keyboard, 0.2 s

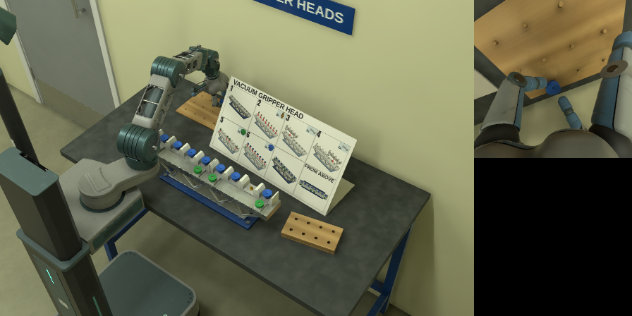R -111 1531 1857, 17 96 21, 27 -25 93, 37, tips 0 -28 157, 124 0 138, 0 28 157, -124 0 138. Base. Camera 1579, -2 71 70, 100 3 0

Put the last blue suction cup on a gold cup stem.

> d2 f9 w2 i1 x7 thumb 0 1 1 middle 0 -1 0
